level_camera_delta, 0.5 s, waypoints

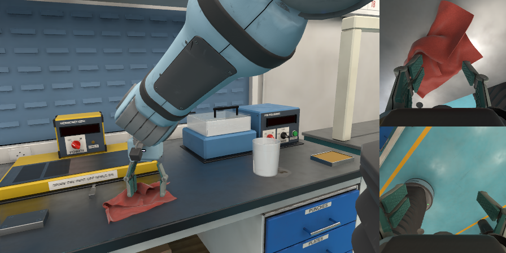R 833 139 411, 0 100 0, 93 0 -37, 120. L -128 305 616, -4 100 0, 99 4 -14, 74. Camera 339, -1 21 98, 100 4 0

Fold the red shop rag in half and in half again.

R500500500 L507458490500526499473
